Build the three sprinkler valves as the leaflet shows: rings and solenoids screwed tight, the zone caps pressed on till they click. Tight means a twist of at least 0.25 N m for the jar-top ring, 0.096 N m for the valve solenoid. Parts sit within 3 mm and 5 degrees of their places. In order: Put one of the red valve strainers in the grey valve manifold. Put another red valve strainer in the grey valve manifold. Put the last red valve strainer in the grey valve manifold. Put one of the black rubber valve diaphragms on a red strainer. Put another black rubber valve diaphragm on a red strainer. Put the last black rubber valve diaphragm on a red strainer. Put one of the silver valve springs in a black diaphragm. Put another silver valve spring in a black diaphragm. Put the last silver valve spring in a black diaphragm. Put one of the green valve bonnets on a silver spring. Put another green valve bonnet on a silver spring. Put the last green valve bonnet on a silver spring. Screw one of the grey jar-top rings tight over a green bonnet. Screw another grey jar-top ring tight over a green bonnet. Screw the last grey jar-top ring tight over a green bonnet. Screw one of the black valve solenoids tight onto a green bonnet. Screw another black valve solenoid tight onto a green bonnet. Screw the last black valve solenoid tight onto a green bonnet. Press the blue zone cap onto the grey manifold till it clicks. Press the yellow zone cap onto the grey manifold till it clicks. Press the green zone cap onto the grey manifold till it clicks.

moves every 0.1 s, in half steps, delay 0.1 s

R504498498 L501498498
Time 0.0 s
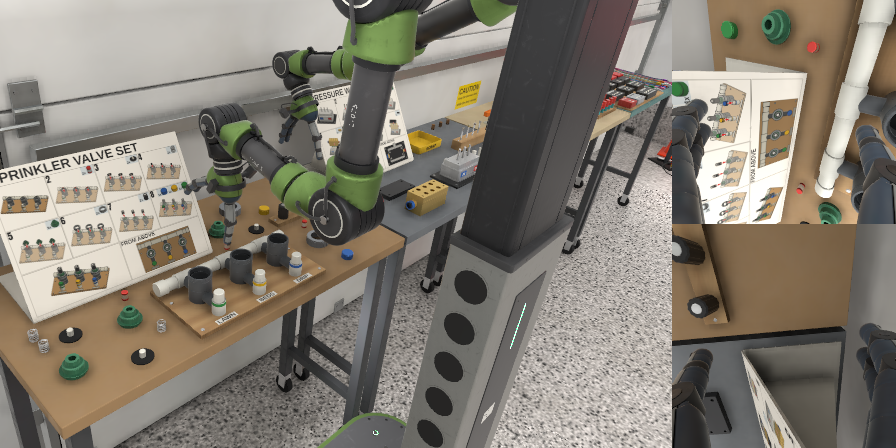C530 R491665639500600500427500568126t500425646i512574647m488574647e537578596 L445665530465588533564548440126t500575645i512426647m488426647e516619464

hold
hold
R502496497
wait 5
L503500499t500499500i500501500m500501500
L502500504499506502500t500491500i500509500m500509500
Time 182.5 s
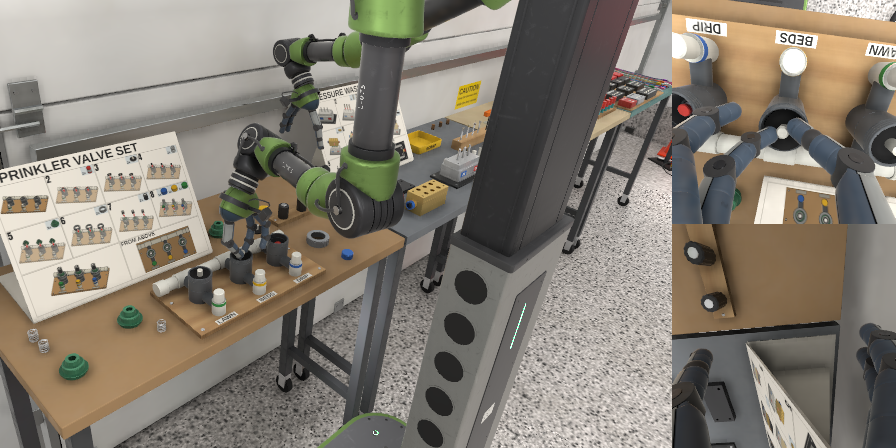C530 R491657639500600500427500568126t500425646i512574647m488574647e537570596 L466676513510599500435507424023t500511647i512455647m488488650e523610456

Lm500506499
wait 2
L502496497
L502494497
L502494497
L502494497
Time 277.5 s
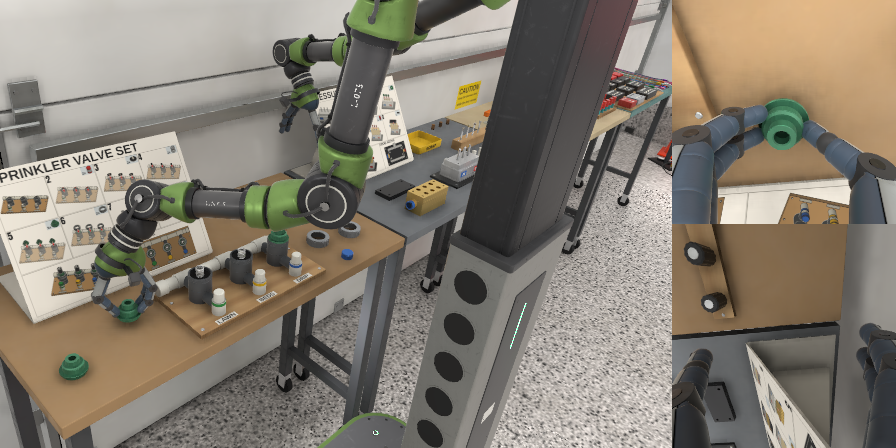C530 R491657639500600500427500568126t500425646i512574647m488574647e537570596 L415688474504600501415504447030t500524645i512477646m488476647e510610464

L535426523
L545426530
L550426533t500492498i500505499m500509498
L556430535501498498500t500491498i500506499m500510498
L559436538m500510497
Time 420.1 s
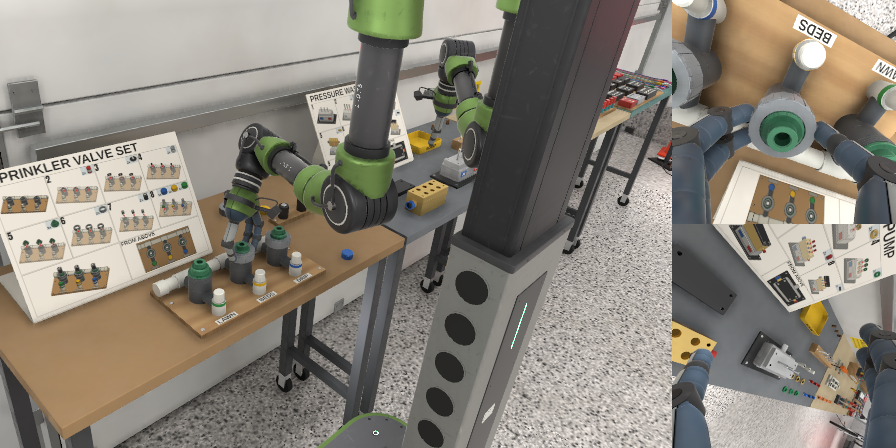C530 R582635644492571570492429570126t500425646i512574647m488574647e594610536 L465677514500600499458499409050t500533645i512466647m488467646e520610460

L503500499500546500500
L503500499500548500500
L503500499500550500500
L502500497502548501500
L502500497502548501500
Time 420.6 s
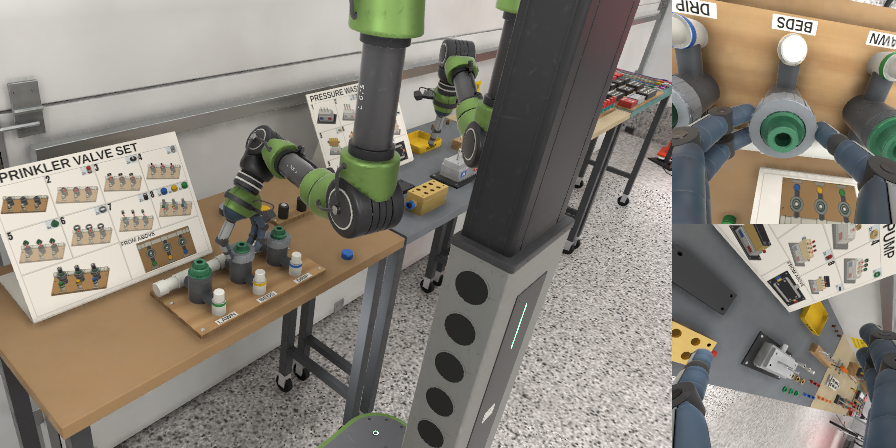C530 R582635644492571570492429570126t500425646i512574647m488574647e594610536 L465677515500600499433500425050t500533645i512467647m488467646e523610456

L504500498502548501500
L503500499500550500500
L503502499500550500500
L501502498500550500500
L502500497500548500500
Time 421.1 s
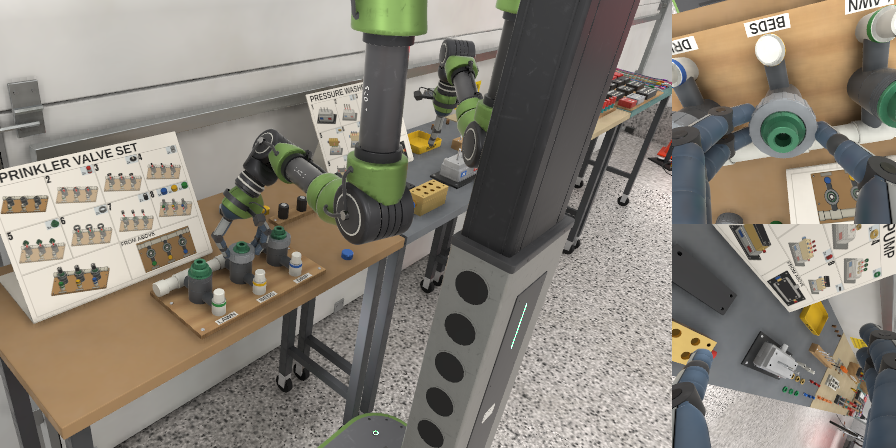C530 R582635644492571570492429570126t500425646i512574647m488574647e594610536 L465677515500600500412500452050t500534645i512467647m488467646e526610450

L502500497500548500500
L501500498502548501500
L502500497502550501500
L502500497502550501500
L502502497500550500500
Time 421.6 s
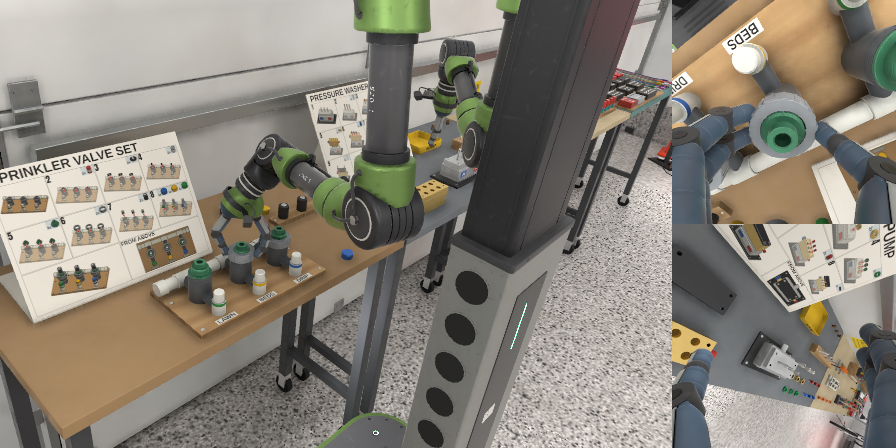C530 R582635644492571570492429571126t500425646i512574647m488574647e594610536 L465677515500600500401500489050t500534645i512467647m488467646e530608445

L502502497500548500500
L502500497500548500500
L502502497502548501500
L502502497500548500500
L503502495500548500500
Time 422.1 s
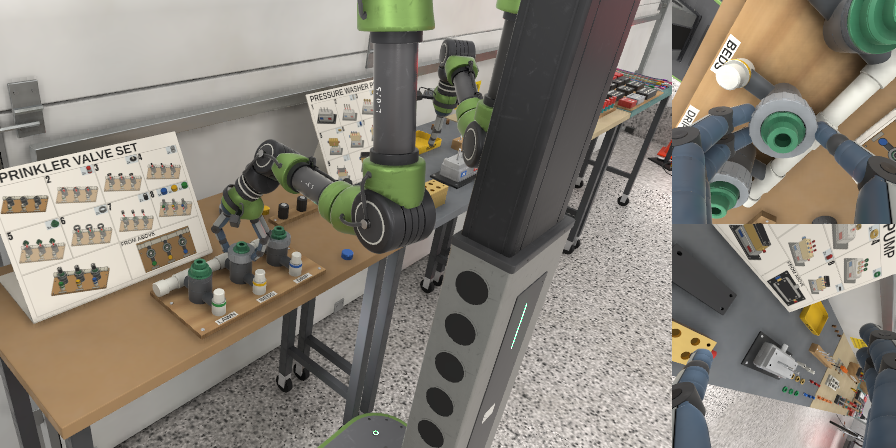C530 R582635644492571570492429570126t500425646i512574647m488574647e594610536 L465677515500600500402500520050t500534645i512467646m488467646e533607443

L502502497500550500500
L502500497500548500500
L502500497500542500500
L502500497501532498500
L502500497501520498500
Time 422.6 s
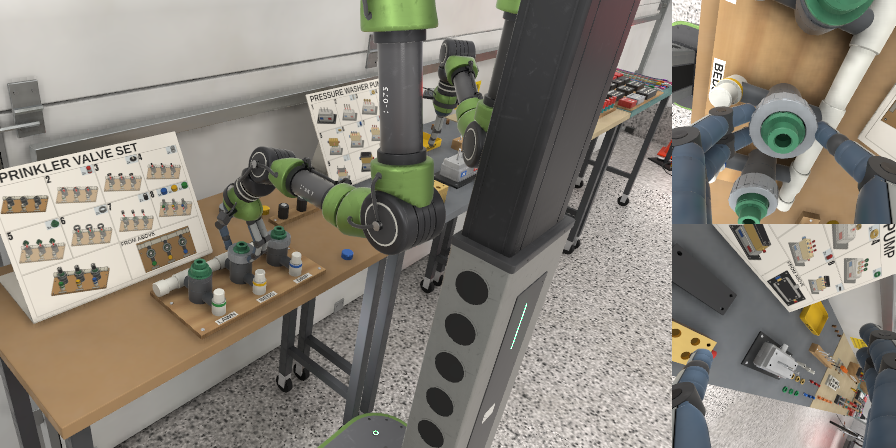C530 R582635644492571570492429571126t500425646i512574647m488574647e594610536 L465677515499600500414500551050t500534645i512467646m488467646e536607442

hold
hold
hold
L502500497500500500500
hold
Lt500493499i500505499m500505499
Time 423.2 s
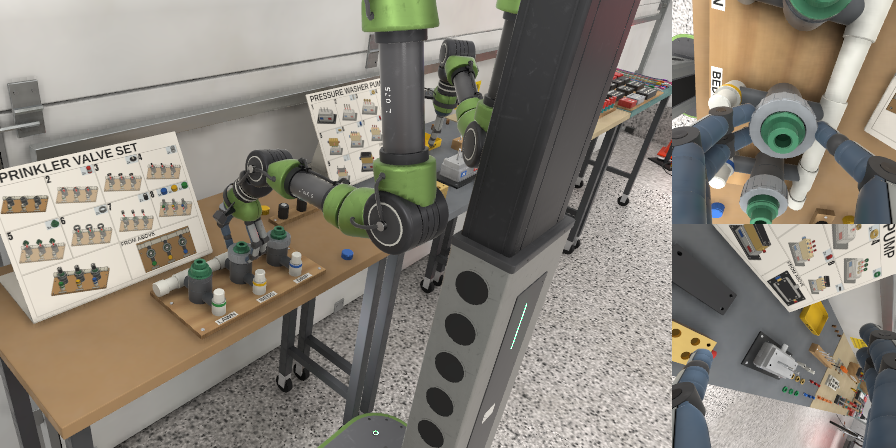C530 R582635644492571570492429570126t500425646i512574647m488574647e594610536 L465677515500600500419500558050t500534645i512467646m488467646e537606442

Lt500501500i500501500m500501500
Lt500501500i500498500m500498500
Lt500502500i500497500m500497500
Lt500503500i500496500m500496500
Lt500507500i500492500m500492500
Lt500507500
Lt500505500
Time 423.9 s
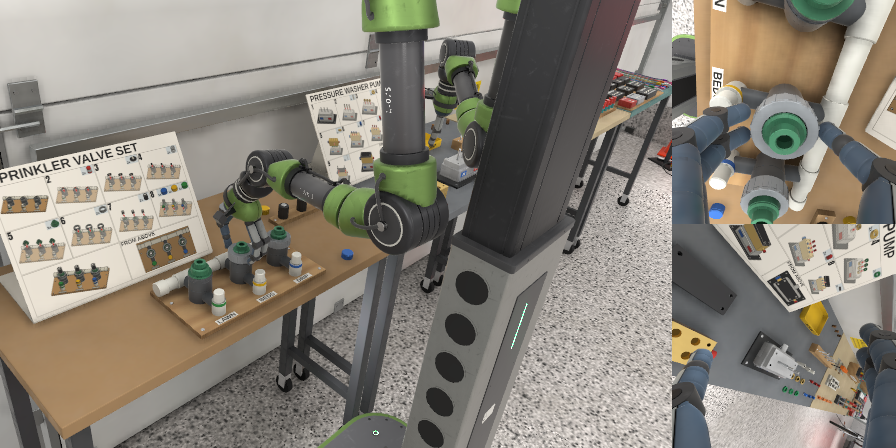C530 R582635644492571570492429570126t500425646i512574647m488574647e594610536 L465677514500600500419500558063t500541645i512461647m488461646e537606442

Lt500502500
hold
L501500498502492501500
L501500498502476501500
L502500497500452500500
L501500498500428500500
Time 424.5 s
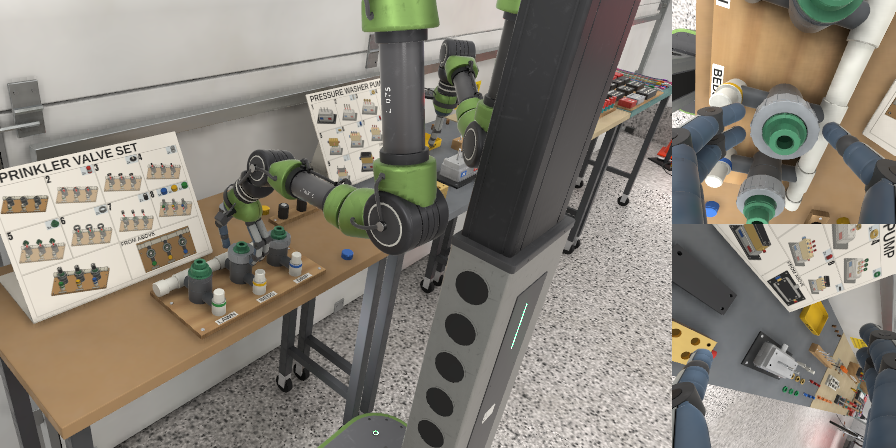C530 R582635644492571570492429570126t500425646i512574647m488574647e594610536 L465677514500600500415500552069t500544645i512458646m488458646e537606442

L500498500500404500500
L498498499499386502500
L497498501499374502500
L497498501499368502500
L497498501499368502500
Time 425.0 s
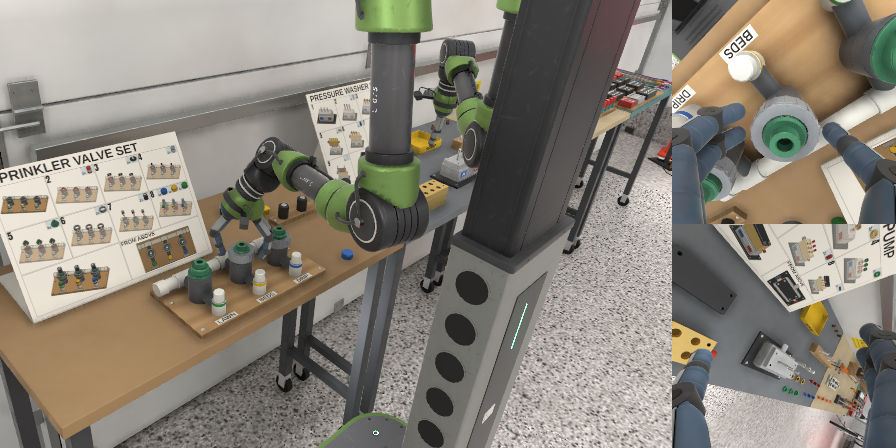C530 R582635644492571570492429570126t500425646i512574647m488574647e594610536 L465677514501600500401501483069t500544645i512458646m488458646e530608445

L500498500499372502500
L500498500497384501500
L501498498498404499500
L501498498498428499500
L501498498498450499500
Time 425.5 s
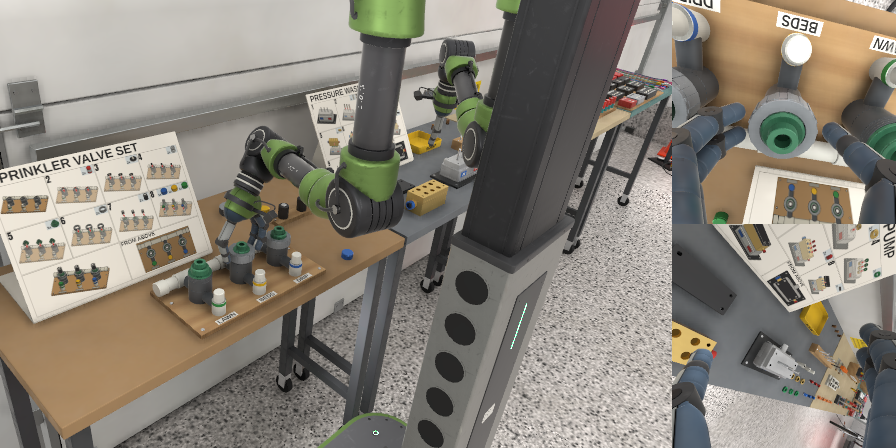C530 R582635644492571570492430571126t500425646i512574647m488574647e594610536 L465677514499600500449500414069t500544645i512458646m488458646e521610458

L503498499498468499500
hold
hold
hold
hold
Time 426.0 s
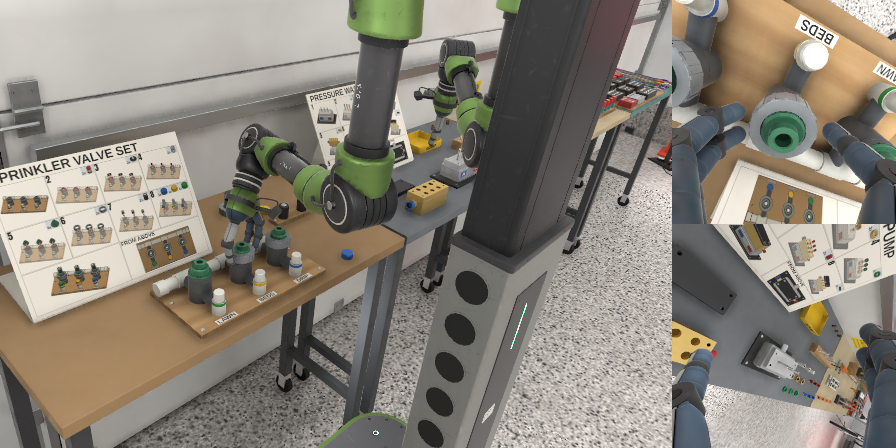C530 R582635644492571570492429570126t500425646i512574647m488574647e594610536 L465677515500600499462499408069t500544645i512458646m488458646e520610460

Lt500495500i500504500m500504500
Lt500488500i500512500m500512500
Lt500488500i500512500m500512500
Lt500488500i500512500m500512500
Lt500499500i500501500m500501500
Lt500495499i500503499m500503499
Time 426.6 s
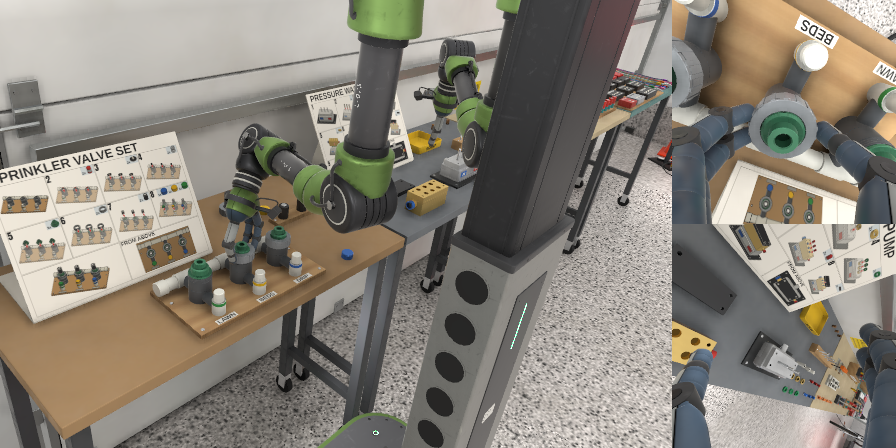C530 R582635644492571570492429570126t500425646i512574647m488574647e594610536 L465677515500600499461499408051t500535646i512467647m488467647e520610460

Lt500489497i500507498m500507498
Lt500485497i500510498m500510498
Lt500486497i500510498
L501498498502508501500i500511498m500511498
L501498498500516500500
L501498498500528500500
L501500498500538500500
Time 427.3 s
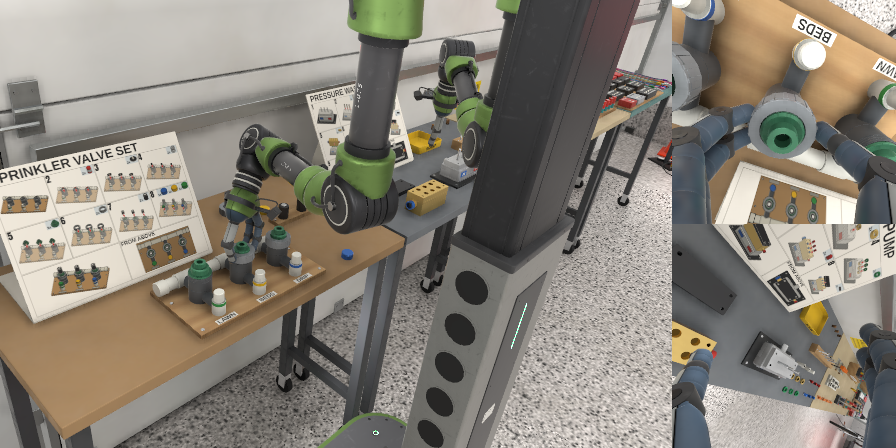C530 R582635644492571570492429570126t500425646i512574647m488574647e594610536 L465677514500600499457499410050t500534645i512467646m488467646e520610459

L501500498500546500500
L501500498500548500500
L501500498500548500500
L501500498502548501500
L502500497502550501500
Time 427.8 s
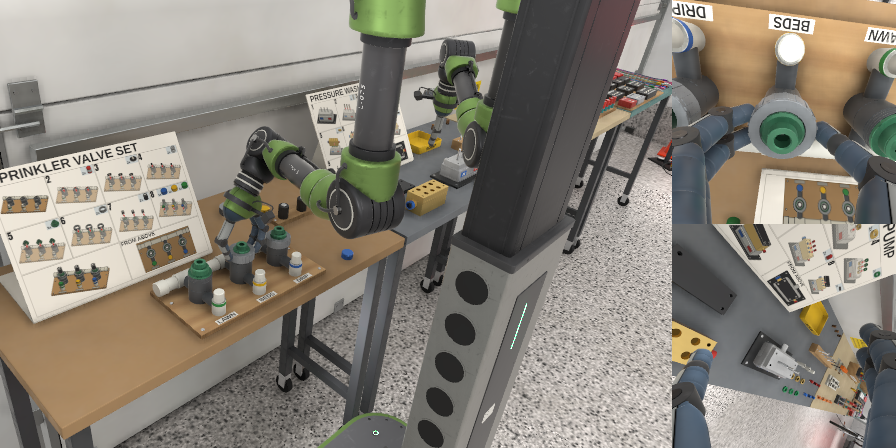C530 R582635644492571570492429571126t500425646i512574647m488574647e594610536 L465677514500600499429499430050t500534645i512467646m488467646e523610455

L502500497502550501500
L502500497500550500500
L502500497500548500500
L501500498500548500500
L504500498500548500500
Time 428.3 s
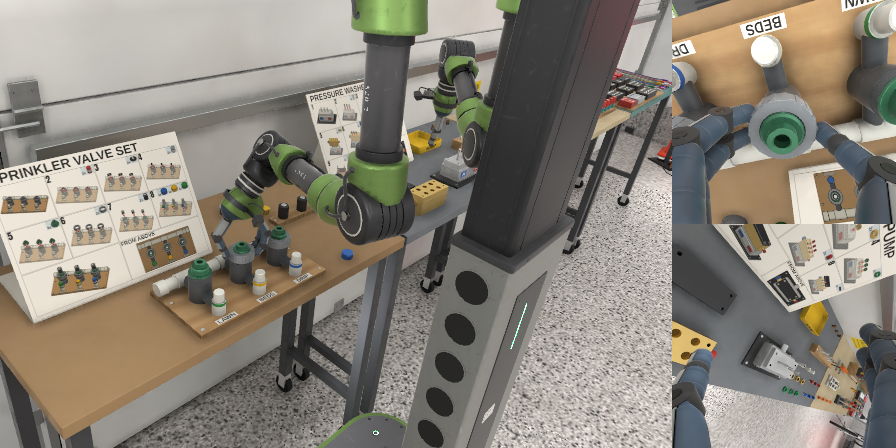C530 R582635644492571570492429571126t500425646i512574647m488574647e594610536 L465677514500600500410500456050t500534645i512467646m488467646e526609450

L504500498500548500500
L504500498502548501500
L504500498502548501500
L504500498502548501500
L504500498500548500500
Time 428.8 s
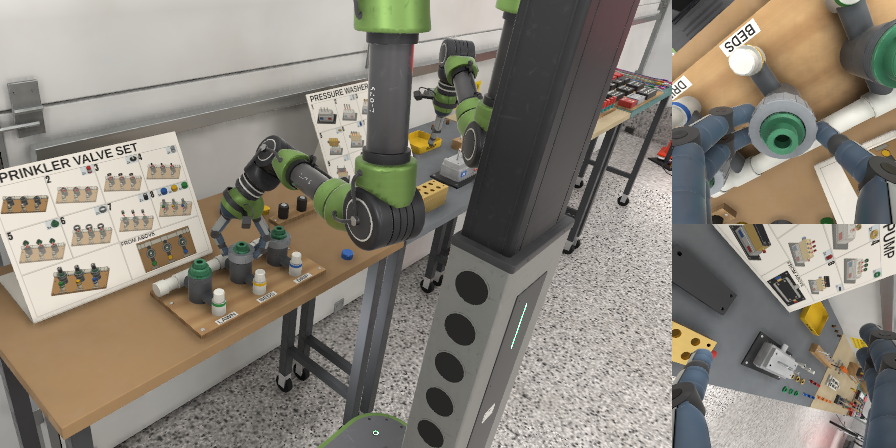C530 R582635644492571570492429570126t500425646i512574647m488574647e594610536 L465677515499600500400499492050t500534645i512467646m488467646e530608445

L503500499500550500500
L501500498500550500500
L502500497500548500500
L502500497500548500500
L502500497501548498500
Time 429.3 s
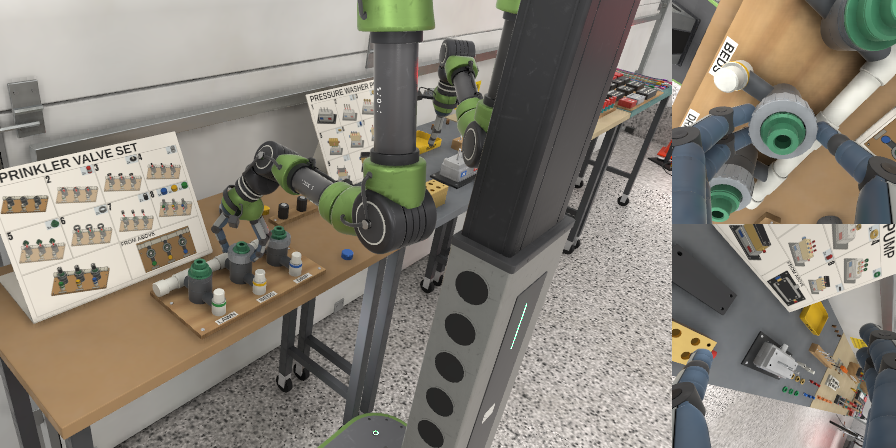C530 R582635644492571570492429570126t500425646i512574647m488574647e594610536 L465677515500600500403500523050t500535645i512468646m488467646e533607443

L504500498501550498500
L504500498501548498500
L505500496502540501500
L504498498502532501500
hold
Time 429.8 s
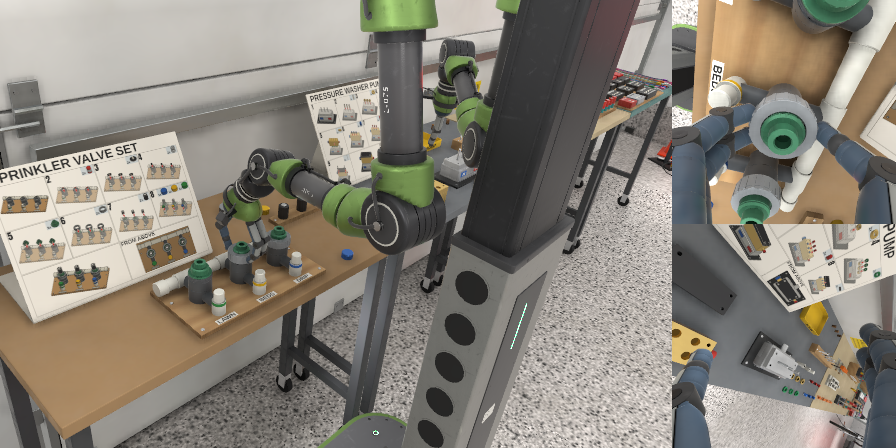C530 R582635644492571570492429570126t500425646i512574647m488574647e594610536 L465677515500600500415500553050t500535645i512468646m488468646e536607442

L504498498500510500500
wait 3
Lt500489498i500507499m500507499
Lt500496500i500502500m500502500
Lt500501500i500499500m500499500
Lt500502500i500498500m500498500
L502500497t500503500i500497500m500497500
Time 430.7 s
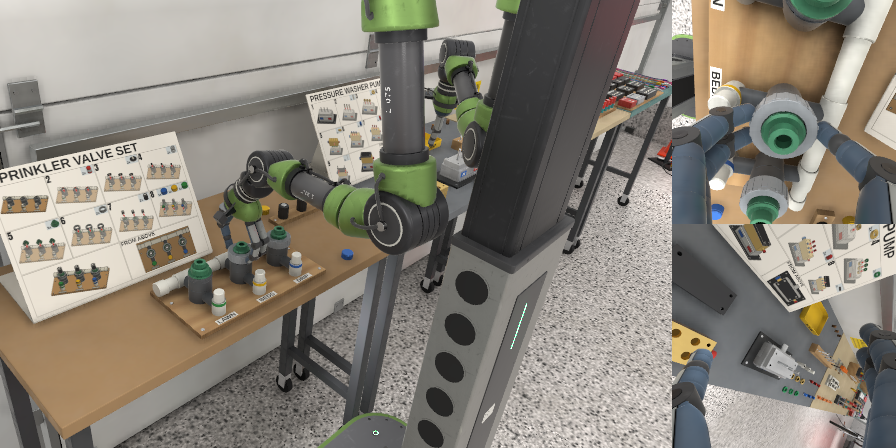C530 R582635644492571570492429570126t500425646i512574647m488574647e594610536 L465677515499600500419499558052t500536645i512467647m488467646e537606442

Lt500503500i500495500m500495500
Lt500507500i500492500m500492500
hold
Lt500503500
hold
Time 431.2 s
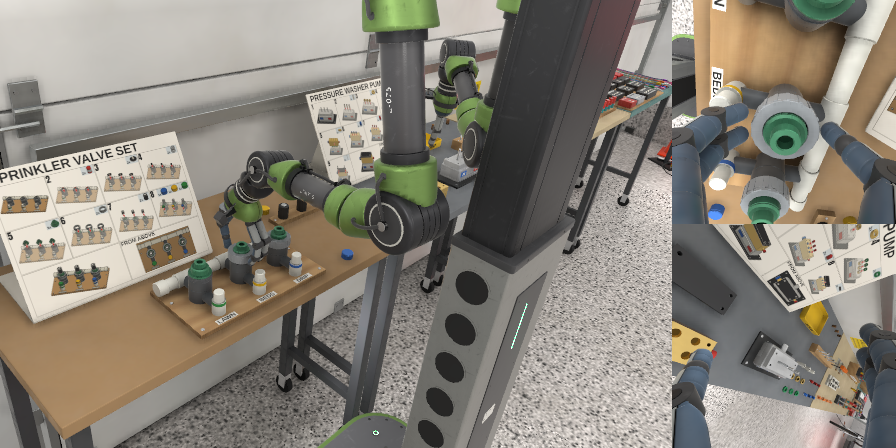C530 R582635644492571570492429570126t500425646i512574647m488574647e594610536 L465677514499600500419500558068t500544645i512459647m488459646e537606442

L501498498500498500500
L501500498500484500500
L501500498500466500500
L501500498500440500500
L500500500500416500500
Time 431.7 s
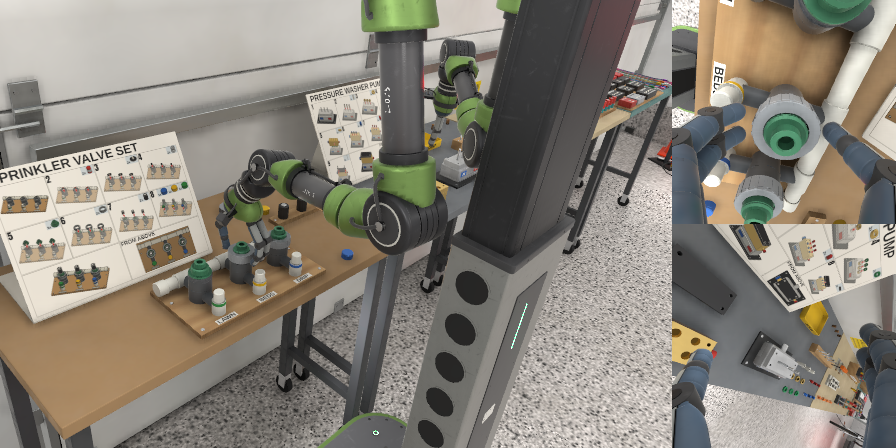C530 R582635644492571570492429570126t500425646i512574647m488574647e594610536 L465677514500600500410500544069t500544645i512458647m488458646e536607441

L500498500500394500500
L497498501500378500500
L497498501501370503500
L497498501499368502500
L498498499499370502500
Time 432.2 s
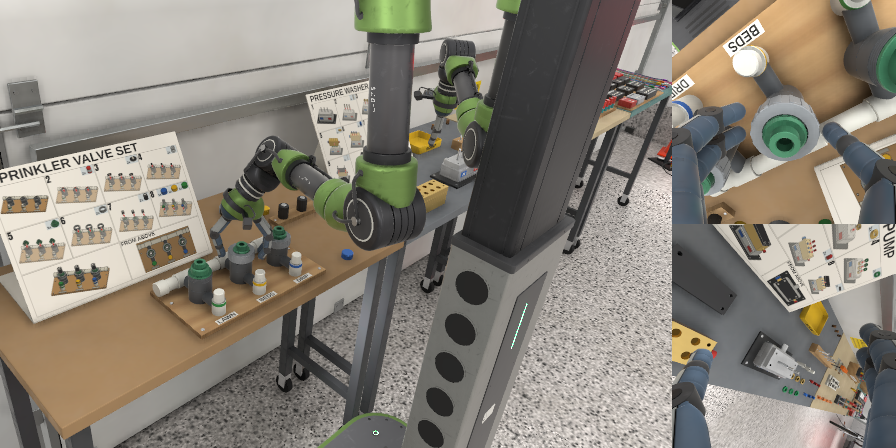C530 R582635644492571570492429570126t500425646i512574647m488574647e594610536 L465677514500600501406501465069t500544645i512458647m488458646e528609448

L500498500497376501500
L501498498497394501500
L501498498498416499500
L501498498498440499500
L503498499498458499500
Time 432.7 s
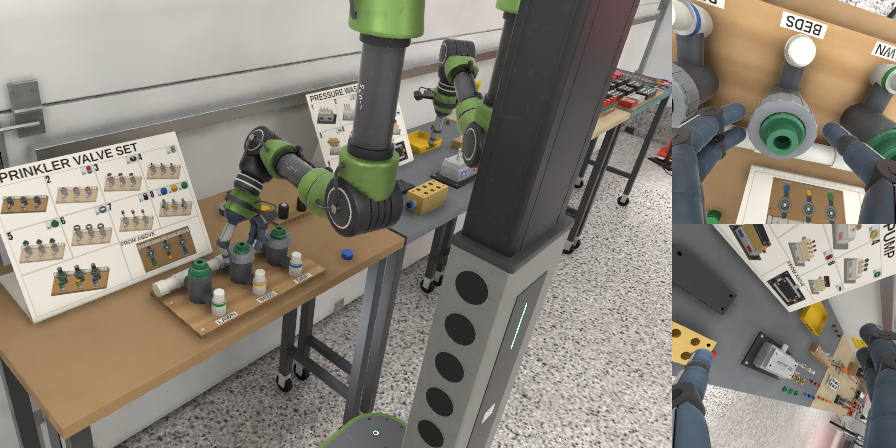C530 R582635644492571570492430571126t500425646i512574647m488574647e594610536 L465677514499600500449500414069t500544645i512458647m488458646e522610457

L503500499498476499500
L503500499
hold
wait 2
Lt500491500i500508500m500508500
Lt500488500i500512500m500512500
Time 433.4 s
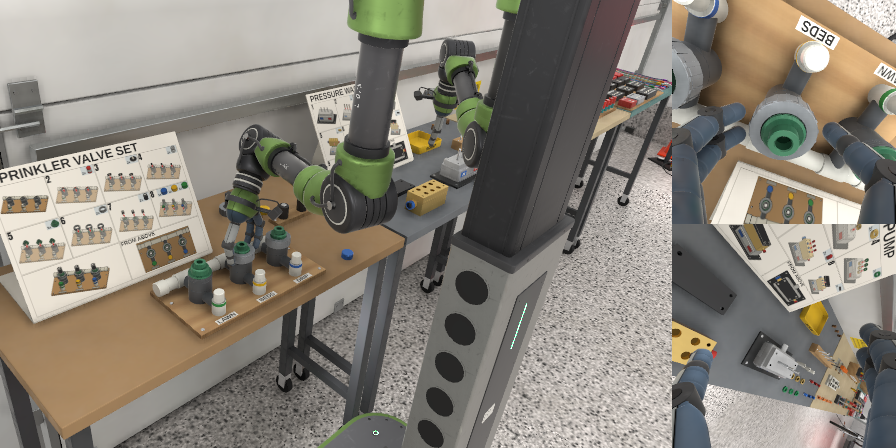C530 R582635644492571570492429570126t500425646i512574647m488574647e594610536 L465677515500600499462499408069t500544645i512458647m488458646e520610460

Lt500488500i500512500m500512500
Lt500488500i500512500m500512500
Lt500498500i500501500m500502500
Lt500493498i500504499m500505499
Lt500488497i500508498m500509498
Lt500486496i500510497m500511497
L501498498500504500500t500485497i500511498m500512498
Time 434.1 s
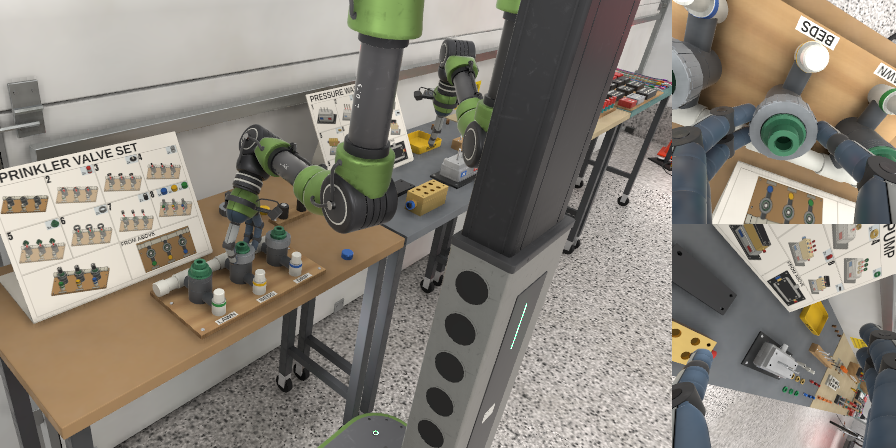C530 R582635644492571570492429570126t500425646i512574647m488574647e594610536 L465677514500600499462499408050t500534645i512468647m488466647e520610460

L501498498500512500500t500486497
L501498498500522500500m500512498
L501498498502534501500
L500498500500542500500
L500498500500546500500
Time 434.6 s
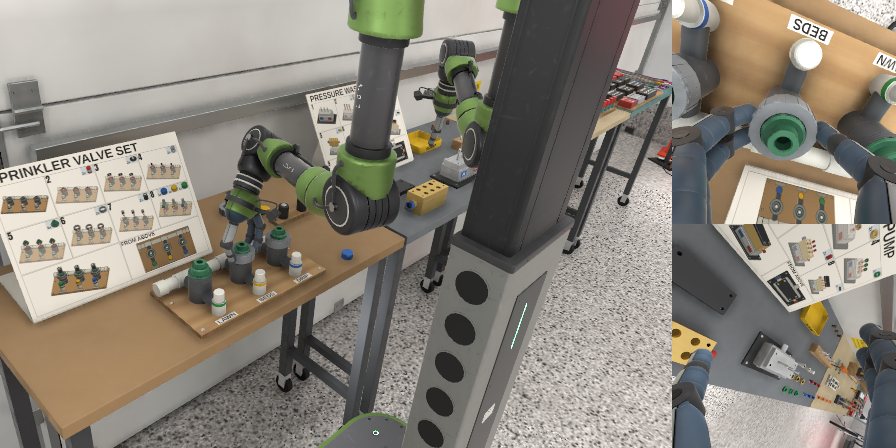C530 R582635644492571570492429570126t500425646i512574647m488574647e594610536 L465677514500600500447500415049t500534645i512468647m488466647e521610458

L500498500500548500500
L498498499502548501500
L498498499502550501500
L501498498502548501500
L501498498500548500500
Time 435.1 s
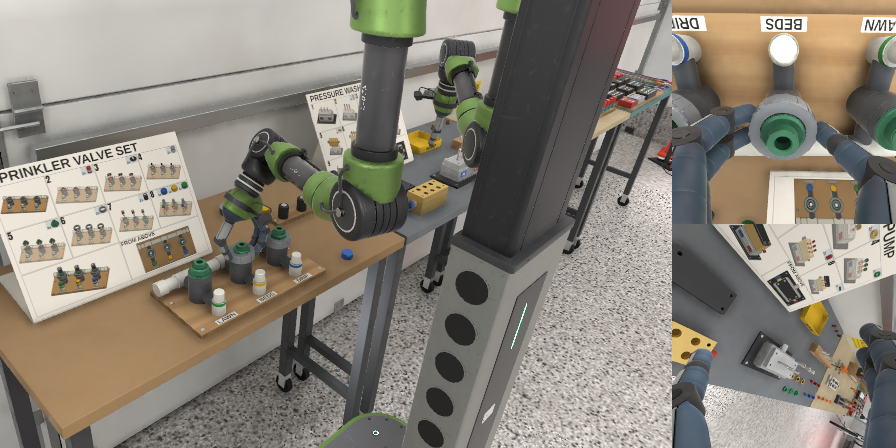C530 R582635644492571570492429570126t500425646i512574647m488574647e594610536 L465677514500600500424500435049t500534645i512468647m488466647e524610454

L501498498500548500500
L501498498500550500500
L501498498502550501500
L503498499502548501500
L501498498502548501500
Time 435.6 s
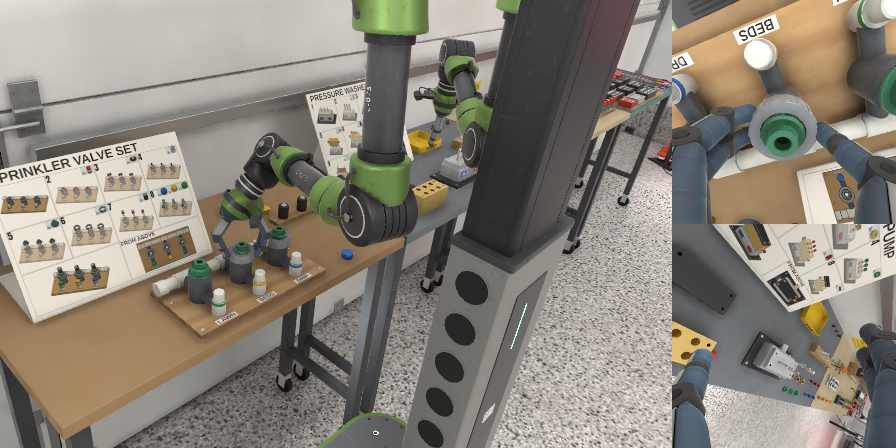C530 R582635644492571570492429570126t500425646i512574647m488574647e594610536 L465677514500600500405500468049t500534645i512468647m488466647e528609448

L501498498502548501500
L503498499500548500500
L503498499499548502500
L503500499500548500500
L503500499502550501500
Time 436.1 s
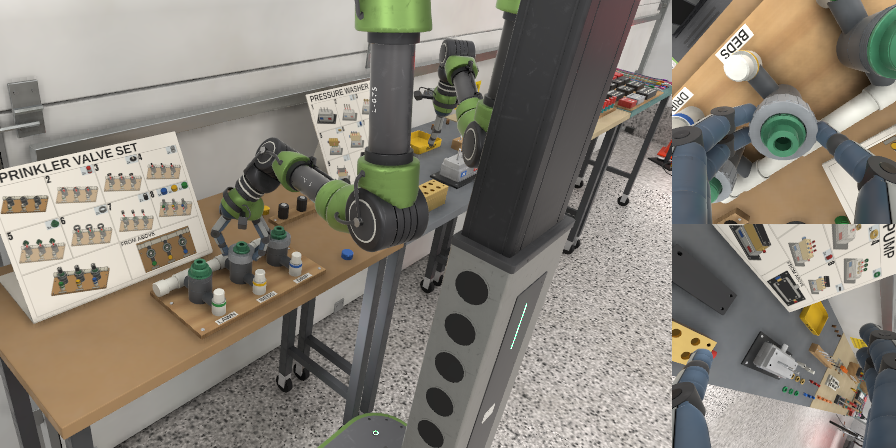C530 R582635644492571570492429570126t500425646i512574647m488574647e594610536 L465677514500600499400500499049t500534645i512468647m488467647e530608445

L501498498502550501500
L504498498502550501500
L504500498500548500500
L504500498500548500500
L504500498500548500500
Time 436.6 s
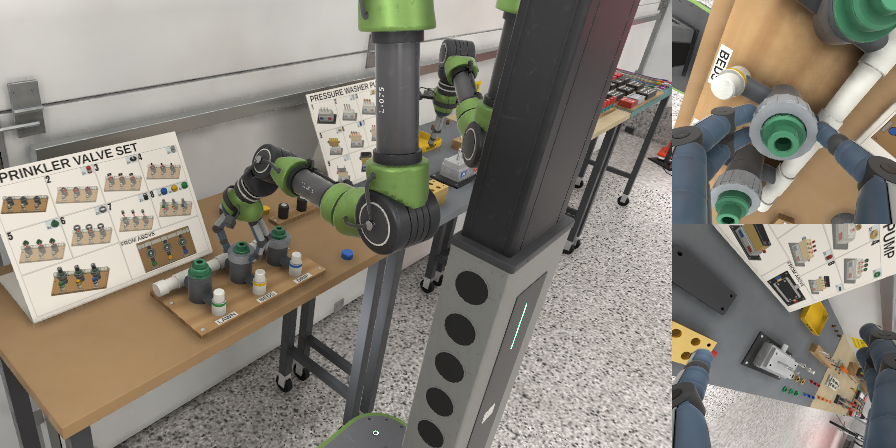C530 R582635644492571570492429570126t500425646i512574647m488574647e594610536 L465678514500600500406500533049t500534645i512469647m488467647e534607442

L504498498500544500500
L504500498500536500500
L504500498500526500500
hold
hold
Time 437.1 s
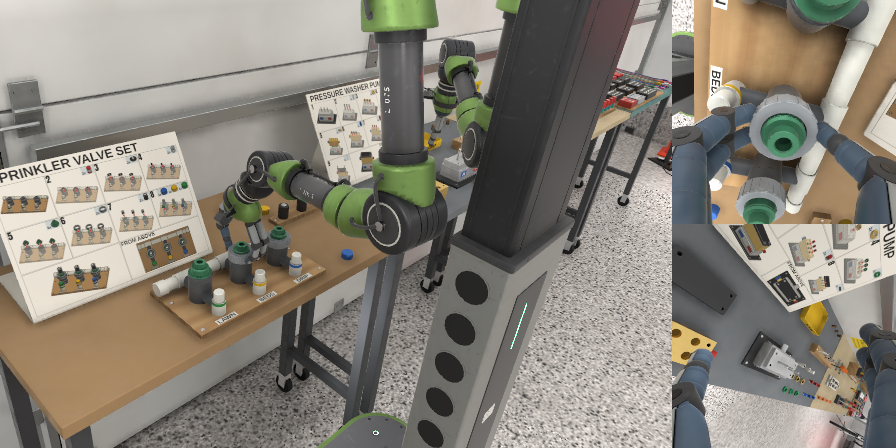C530 R582635644492571570492429570126t500425646i512574647m488574647e594610536 L465678514499600500418500557049t500534645i512469647m488467647e537606442

L504500498501502498500
hold
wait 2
Lt500489498i500507498m500509498
Lt500496500i500503500m500503500
L504500498500500500500t500501500i500499500m500499500
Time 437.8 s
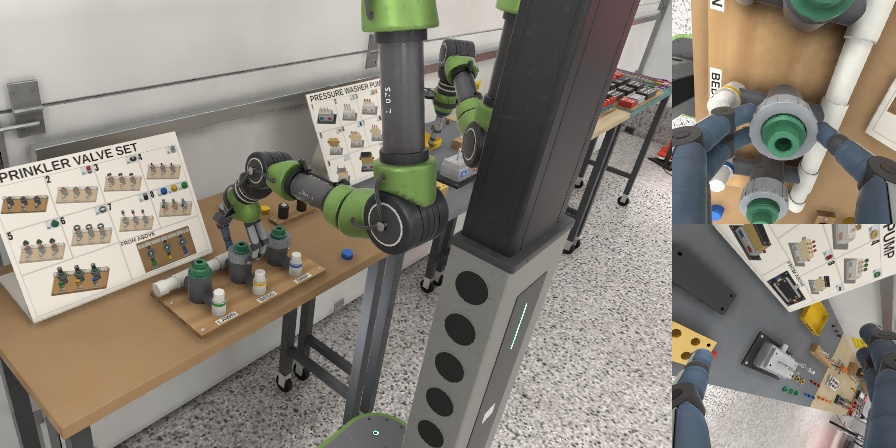C530 R582635644492571570492429570126t500425646i512574647m488574647e594610536 L465678514500600500419500558051t500535646i512468647m488466647e537606442

Lt500502500i500498500m500498500
Lt500503500i500496500m500496500
Lt500503500i500495500m500495500
Lt500508500i500491500m500493500
hold
Lt500503500
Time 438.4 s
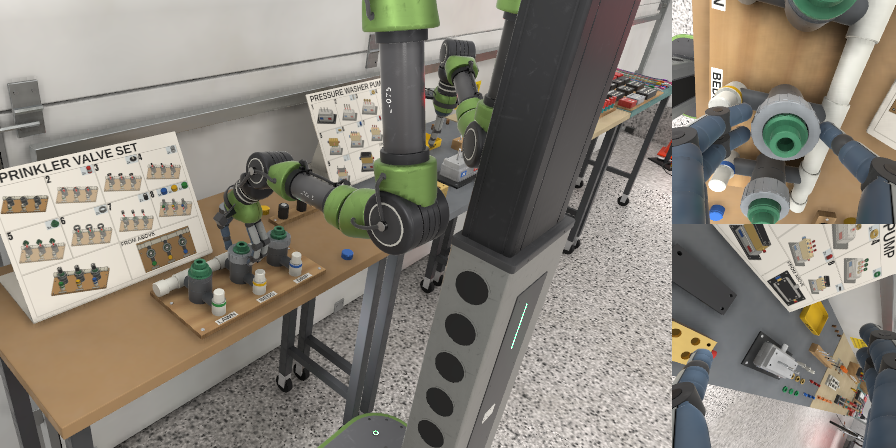C530 R582635644492571570492429570126t500425646i512574647m488574647e594610536 L465678514500600500419500558061t500540646i512463647m488461647e537606442

hold
L501498498500498500500
L500498500500484500500
L500498500500466500500
L500498500500438500500
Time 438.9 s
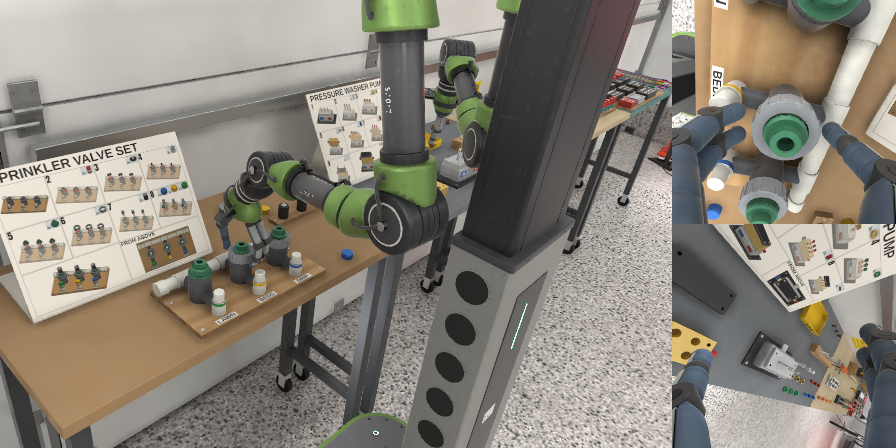C530 R582635644492571570492429570126t500425646i512574647m488574647e594610536 L465678514500600500416500554069t500543646i512458647m488458647e537606442

L500498500500414500500
L500498500500394500500
L498500499499380502500
L497500501501370503500
L499498502499368502500
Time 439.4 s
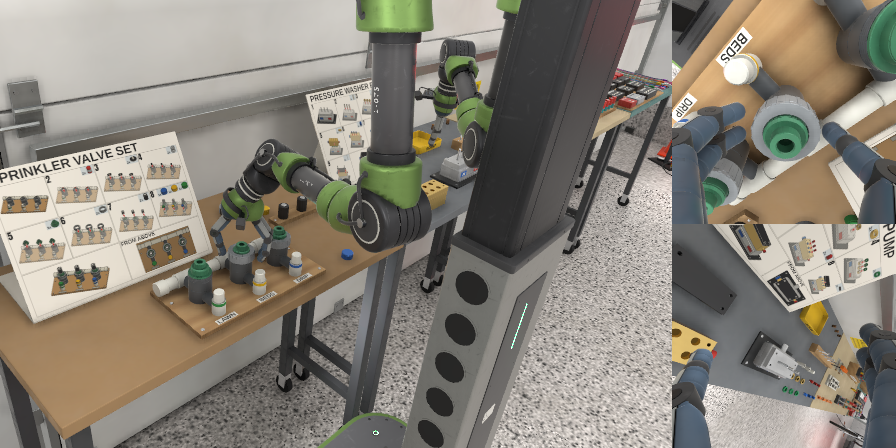C530 R582635644492571570492429570126t500425646i512574647m488574647e594610536 L465678514501600500400501492069t500543646i512458647m488458647e531608444

L500498500499370502500
L500498500497376501500
L501498498497394501500
L501498498498416499500
L499498497498440499500
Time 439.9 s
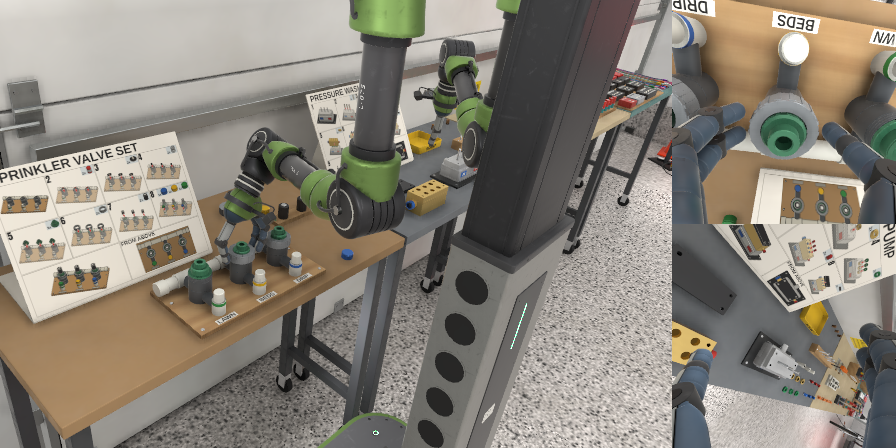C530 R582635644492571570492430571126t500425646i512574647m488574647e594610536 L465678515499600500445500416069t500543646i512458647m488458647e522610457

L499498497498458499500
hold
hold
L501500498501496498500
hold
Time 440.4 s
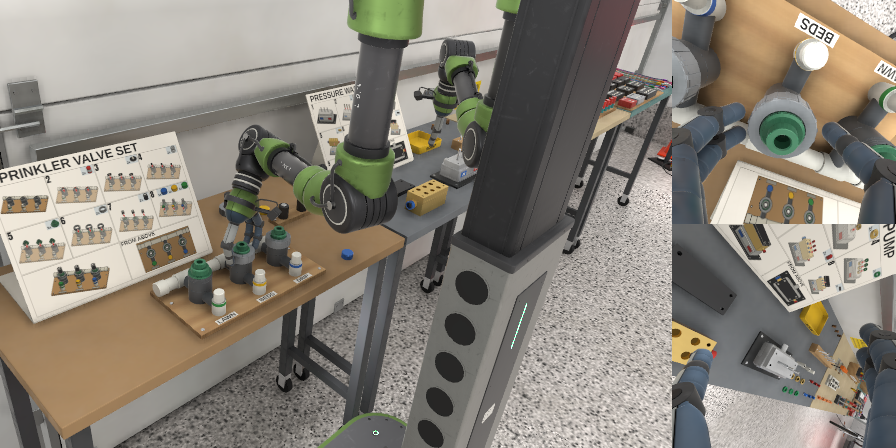C530 R582635644492571570492429570126t500425646i512574647m488574647e594610536 L465677514499600499461499408069t500543646i512458647m488458647e520610460

hold
hold
Lt500492500i500508500m500508500
Lt500488500i500512500m500512500
Lt500488500i500512500m500512500
Lt500488500i500512500m500512500
